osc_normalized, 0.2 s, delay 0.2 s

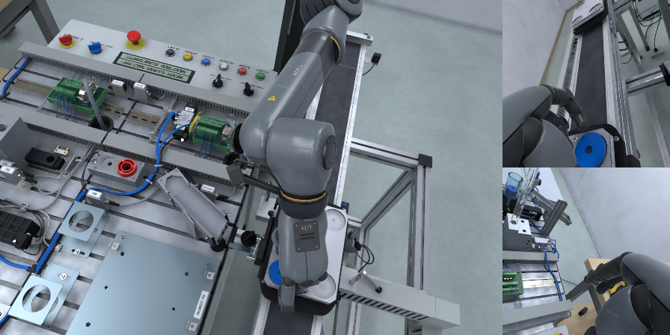R 606 3 1134, 0 0 -100, 100 0 0, 96, tips 17 -13 122, 29 106 124, 6 107 125, -18 107 121. L 553 794 952, 0 -1 -100, -34 -94 1, 28, tips 17 -15 108, 27 -77 109, 6 -44 75, -13 -40 67. Camera 710 878 1514, -31 -42 -85, -87 49 8

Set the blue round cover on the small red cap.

[0.000, 0.000, 0.000, 0.000, 0.000, 0.000, -1.00, 0.000, 0.000, 0.000, 0.000, 0.000, 0.000, 0.000, 0.000, 0.000, 0.000, 0.000, 0.000, 0.000, 0.000, -0.006, 0.000, 0.000, 0.000, 0.40, 0.000, 0.000, 0.000, 0.000, 0.000, 0.000, 0.000, 0.000, 0.000, 0.000, 0.000, 0.000]
